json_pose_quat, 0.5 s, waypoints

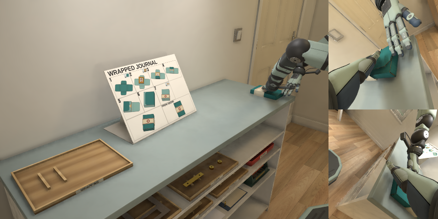R 484 -103 876, -8 0 -100, 5 100 0, 25, tips 47 87 63, 23 121 81, 3 129 85, -15 122 82. L 554 25 864, 5 -23 -97, -66 73 -21, 25, tips 47 -87 62, 22 -120 81, 4 -129 86, -15 -121 81. Base. Camera -64 1372 1397, 68 -61 -40, -67 -75 0
{"right": {"position": [0.484, -0.103, 0.876], "rotation": [0.039, -0.025, -0.999, 0.001], "gripper": 0.025, "thumb": [0.047, 0.087, 0.063], "index": [0.023, 0.121, 0.081], "middle": [0.003, 0.129, 0.085], "ring": [-0.015, 0.122, 0.082]}, "left": {"position": [0.554, 0.025, 0.864], "rotation": [0.017, 0.351, -0.929, 0.117], "gripper": 0.025, "thumb": [0.047, -0.087, 0.062], "index": [0.022, -0.120, 0.081], "middle": [0.004, -0.129, 0.086], "ring": [-0.015, -0.121, 0.081]}, "base": [0.000, 0.000, 0.000]}

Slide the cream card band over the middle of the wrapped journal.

{"right": {"position": [0.486, -0.101, 0.862], "rotation": [0.040, -0.024, -0.999, 0.002], "index": [0.023, 0.122, 0.080], "ring": [-0.015, 0.121, 0.083]}, "left": {"position": [0.552, 0.026, 0.857], "rotation": [0.025, 0.351, -0.930, 0.103], "gripper": 0.010, "index": [0.022, -0.121, 0.081], "middle": [0.004, -0.119, 0.095], "ring": [-0.015, -0.120, 0.084]}}
